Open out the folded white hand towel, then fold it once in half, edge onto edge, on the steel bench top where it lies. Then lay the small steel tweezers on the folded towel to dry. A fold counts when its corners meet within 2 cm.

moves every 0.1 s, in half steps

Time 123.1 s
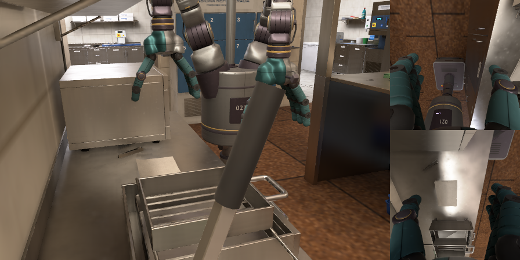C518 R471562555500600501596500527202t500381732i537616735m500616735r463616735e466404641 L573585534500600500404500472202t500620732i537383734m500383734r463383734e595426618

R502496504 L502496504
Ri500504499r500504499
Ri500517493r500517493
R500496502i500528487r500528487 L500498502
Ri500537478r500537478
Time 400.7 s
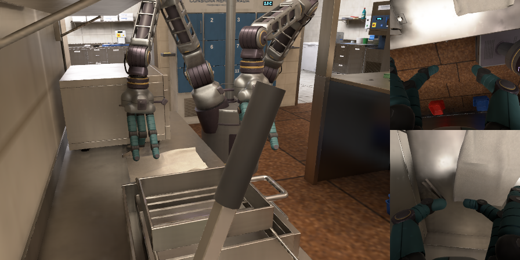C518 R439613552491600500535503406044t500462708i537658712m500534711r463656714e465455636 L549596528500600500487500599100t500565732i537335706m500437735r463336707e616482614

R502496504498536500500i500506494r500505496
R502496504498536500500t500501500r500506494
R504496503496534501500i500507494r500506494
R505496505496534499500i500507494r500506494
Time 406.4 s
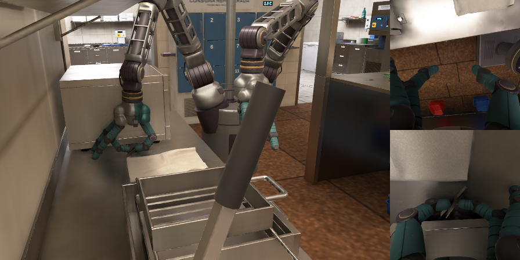C518 R430629567491599506405493470016t500474706i537652716m500518706r463653716e466458630 L549596528500600500487500599100t500565732i537335706m500437735r463336707e616482614

R502498500t500506498i500489507m500493498r500490507
Rt500504500i500489507m500496500r500489507
Ri500489507m500499502r500489507
Rt500501501i500489506m500501502r500489506
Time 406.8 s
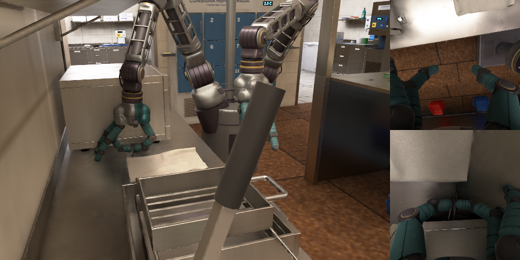C518 R430629566490599506405493470008t500478706i537641723m500514707r463639725e466458629 L549596528500600500487500599100t500565732i537335706m500437735r463336707e616482614

Rt500501501i500489506m500501502r500489506
Ri500490505m500501502
Rt500501501i500498501r500503499
Rt500503500m500497500r500505498
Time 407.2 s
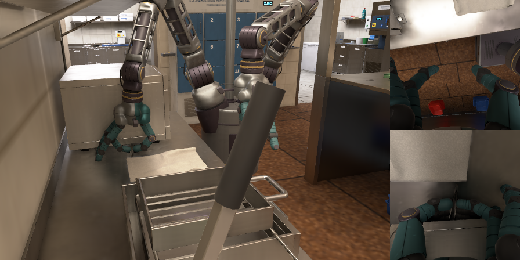C518 R430629566490599505405492470008t500479707i537638725m500516709r463634728e466457630 L549596528500600500487500599100t500565732i537335706m500437735r463336707e616482614

Rt500504499i500495503m500495498r500499500
Rt500503499i500493504m500496499
R502498504502500498500t500504499i500492505m500495499r500495502
Ri500492505r500497502
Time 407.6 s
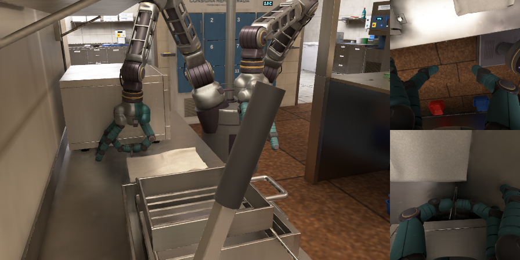C518 R429628566490599505405492470006t500480707i537637726m500514709r463631729e466457630 L549596528500600500487500599100t500565732i537335706m500437735r463336707e616482614

Ri500491505m500495498r500497502
R504500503t500505498
R506498499i500492504m500495498
R508496497
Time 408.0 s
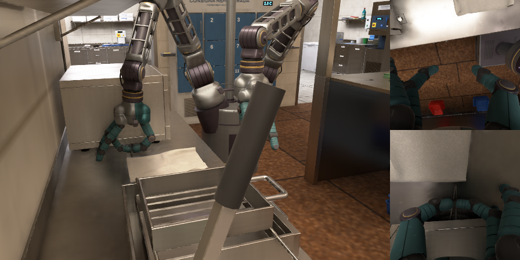C518 R430628566489599505405491471005t500481707i537634727m500514709r463629730e466457630 L549596528500600500487500599100t500565732i537335706m500437735r463336707e616482614

R507494495
R507492493t500502499i500499501m500497499r500504498
R505488493i500504498r500509495
R505484493t500503499m500495498
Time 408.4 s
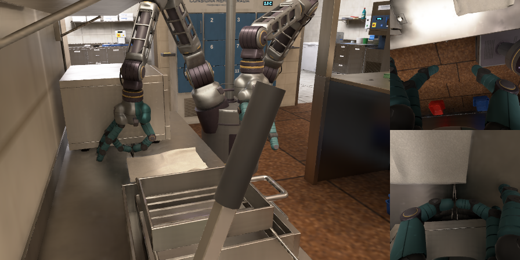C518 R431627564490599506405492470004t500482707i537635727m500514710r463634728e467457630 L549596528500600500487500599100t500565732i537335706m500437735r463336707e616482614

R503482494i500502499r500504498
R503480494t500504498i500498501m500494497r500499501
R505478495i500495502m500493497r500495503
R507478493t500505498i500494503m500492496r500493503
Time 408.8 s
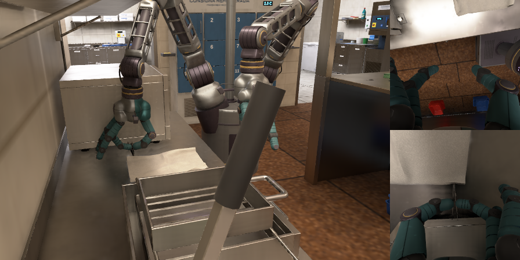C518 R431623562491599506405493470004t500482708i537632728m500514710r463633728e467457631 L549596528500600500487500599100t500565732i537335706m500437735r463336707e616482614

R509476489i500493503r500494503
R509476489i500494503r500494503
R511474489
R511476489t500505497i500497502r500496502
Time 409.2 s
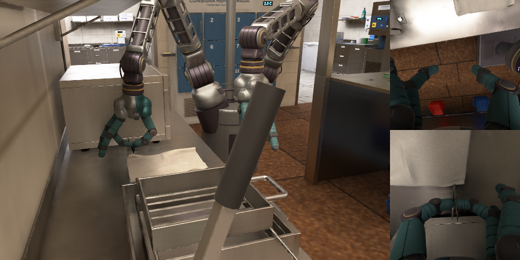C518 R433619559491599506405493470004t500482708i537626731m500514710r463627731e467456632 L549596528500600500487500599100t500565732i537335706m500437735r463336707e616482614

R507484493
hold
hold
hold
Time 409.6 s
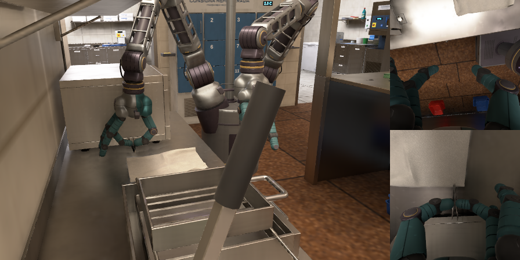C518 R433618559491599506405493470004t500482708i537625732m500514710r463625732e468456632 L549596528500600500487500599100t500565732i537335706m500437735r463336707e616482614

R520494485498500500500
R540494469496500501500
R551496457496500502500
R551498455496498502500
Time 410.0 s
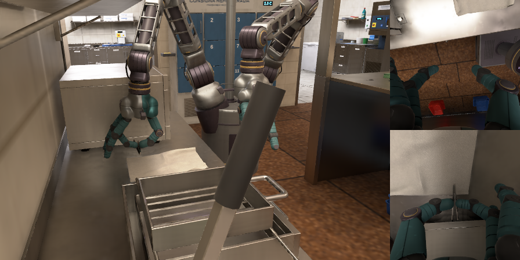C518 R441618551490599504405492470004t500482708i537625732m500514710r463625732e469456630 L549596528500600500487500599100t500565732i537335706m500437735r463336707e616482614

R551498457494498503500
R551496457
R551496457494500501500
R553498457492500501500
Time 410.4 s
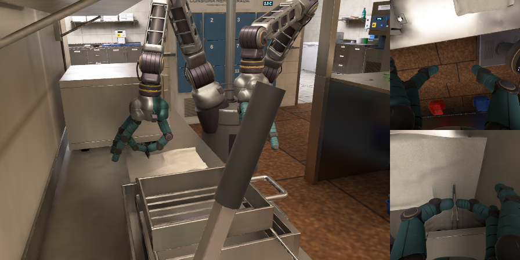C518 R451618541488599501405489470004t500482708i537625732m500514710r463625732e474457624 L549596528500600500487500599100t500565732i537335706m500437735r463336707e616481614

R549504459
R546510464494498501500
R535518471
R526522481
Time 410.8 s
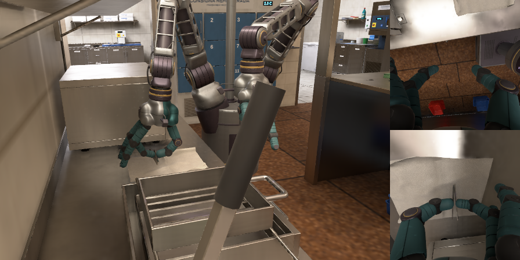C518 R460622534487599499405488470004t500482708i537625732m500514710r463625732e479459618 L549596528500600500487500599100t500565732i537335706m500437735r463336707e616481614

R513520490498500498500
R506516499
R502512502
R502510504
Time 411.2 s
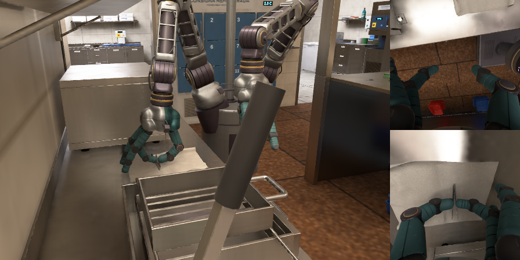C518 R461626533488599498405488470004t500482708i537625732m500514710r463625732e480461614 L549596528500600500487500599100t500565732i537335706m500437735r463336707e616481614

R502504502
hold
hold
R501498504
Rt500504498i500499500m500494497
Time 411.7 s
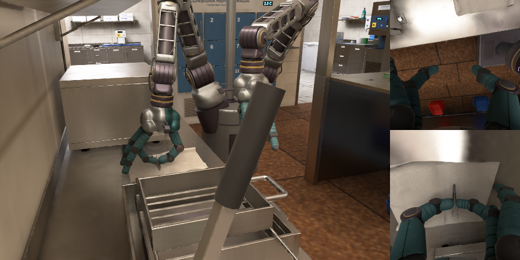C518 R461627533488599498405488470004t500482708i537625732m500514710r463625732e480461614 L549596528500600500487500599100t500565732i537335706m500437735r463336707e616482614

Rt500501499i500499500m500498499
Rt500499500i500501500m500501500
Rt500498500i500501500
Rt500497500m500502500
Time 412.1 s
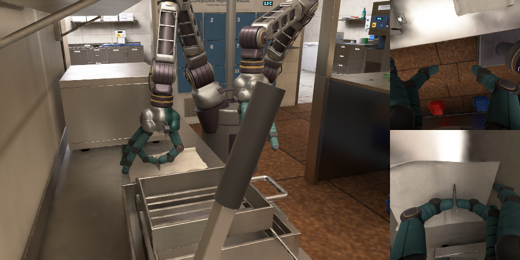C518 R461627533488599498405488470005t500481708i537625732m500514710r463625732e480461614 L549596528500600500487500599100t500565732i537335706m500437735r463336707e616482614

Rt500497500m500503500
Rt500494500i500511494m500507500r500511494
Rt500491500i500522487m500511500r500522488
Ri500527483r500522487
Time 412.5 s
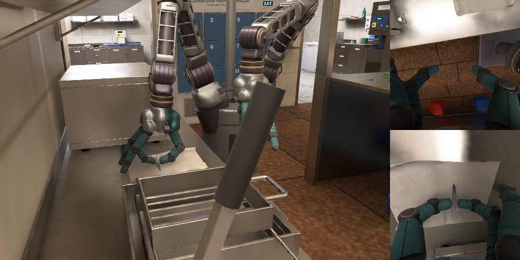C518 R461627533488599498405488470017t500476708i537635727m500521710r463635727e480461614 L549596528500600500487500599100t500565732i537335706m500437735r463336707e616482614

Ri500521486r500521486
Ri500516488r500518486
Ri500512491r500515489
Rr500509493
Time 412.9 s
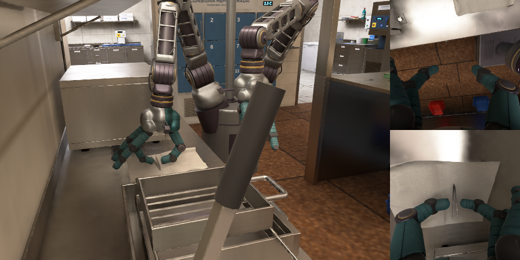C518 R461627533488599498405488470028t500471708i537660710m500527710r463660710e480461614 L549596528500600500487500599100t500565732i537335706m500437735r463336707e616482614

Ri500504497r500504497
Ri500501499r500501499
hold
hold
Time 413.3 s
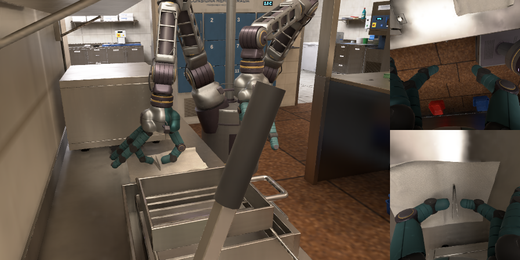C518 R461627533488599498405488470028t500470708i537663708m500527710r463664707e480461614 L549596528500600500487500599100t500565732i537335706m500437735r463336707e616482614

R502478502t500495500i500502498m500506500
R502458502t500497500i500503497m500503500
R504446503t500492500m500508500
R511446505t500490505i500504496m500511508
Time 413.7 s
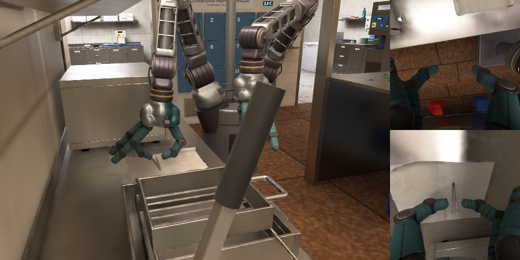C518 R461621533488599497405488470036t500467708i537661709m500531710r463664707e479459618 L549596528500600500487500599100t500565732i537335706m500437735r463336707e616482614

R527442507501500496500t500489511m500510511
R543432509503500494500m500508510
R552428512503500492500t500494508m500503505
R556430513503500492500t500496504
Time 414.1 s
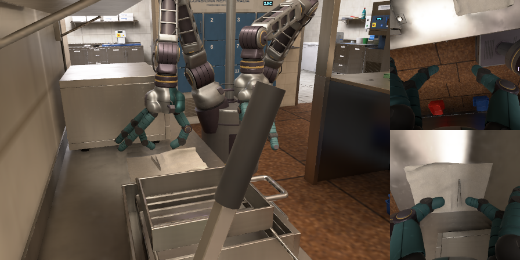C518 R469608534492600498405492470059t500455719i537661709m500543722r463664707e477455627 L549596528500600500487500599100t500565732i537335706m500437735r463336707e616482614

R556432513503500492500t500499501
R556434513505500491500t500497501
R552440512505500491500t500502498
R544448511505500491500t500502498
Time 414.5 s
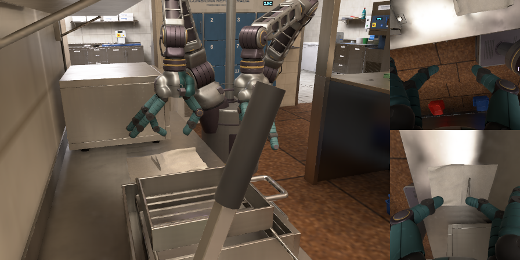C518 R480594536497600499405497470063t500452722i537661709m500543722r463664707e476452635 L549596528500600500487500599100t500565732i537335706m500437735r463336707e616482614

R527468507
hold
hold
hold
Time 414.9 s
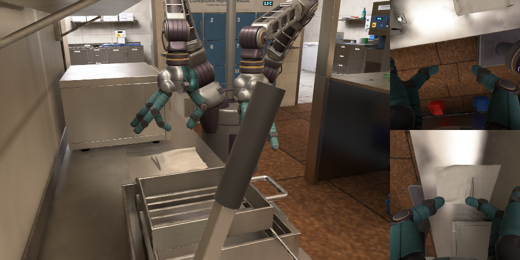C518 R483591537499600500405500470059t500455720i537661709m500543722r463664707e476452636 L549596528500600500487500599100t500565732i537335706m500437735r463336707e616482614

hold
hold
hold
hold
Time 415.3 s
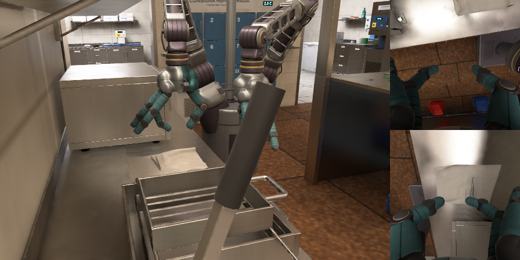C518 R483591537500600500405500470060t500455720i537661709m500543722r463664707e476452636 L549596528500600500487500599100t500565732i537335706m500437735r463336707e616482614

hold
hold
hold
hold
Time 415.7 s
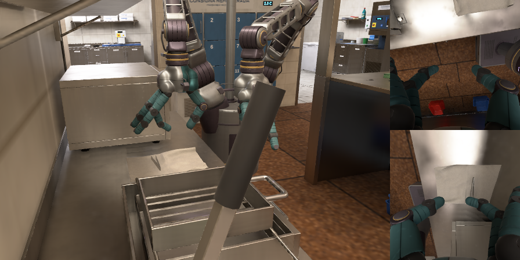C518 R483591537500600500405500470060t500455720i537661709m500543722r463664707e476452636 L549596528500600500487500599100t500565732i537335706m500437735r463336707e616482614

done
